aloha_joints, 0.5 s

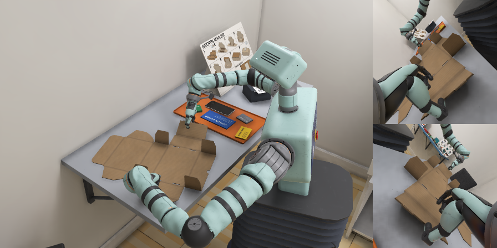R joints 50 64 -40 99 130 -78 -35, 478 -203 50, 1 9 -100, 2 100 9, 33, tips 13 7 92, 13 69 91, 5 37 63. L joints 45 70 -36 100 133 -78 -38, 468 241 51, 1 -9 -100, -5 99 -9, 32, tips 13 -8 91, 13 -68 91, 5 -36 62. Torso joints 205. Base. Camera 26 1156 1098, 27 -77 -59, -94 -33 0
[0.784, 1.213, -0.632, 1.750, 2.320, -1.359, -0.668, 0.40, 0.013, -0.008, 0.091, 0.013, -0.068, 0.091, 0.005, -0.036, 0.062, 0.870, 1.125, -0.695, 1.734, 2.260, -1.359, -0.607, 0.41, 0.013, 0.007, 0.092, 0.013, 0.069, 0.091, 0.005, 0.037, 0.063, 0.205, 0.000, 0.000, 0.000]

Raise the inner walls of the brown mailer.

[0.820, 1.188, -0.649, 1.763, 2.306, -1.353, -0.620, 0.31, 0.013, -0.015, 0.088, 0.013, -0.068, 0.091, 0.005, -0.037, 0.062, 0.908, 1.096, -0.712, 1.740, 2.253, -1.357, -0.563, 0.31, 0.013, 0.015, 0.089, 0.013, 0.069, 0.091, 0.005, 0.037, 0.062, 0.204, 0.000, 0.000, 0.000]
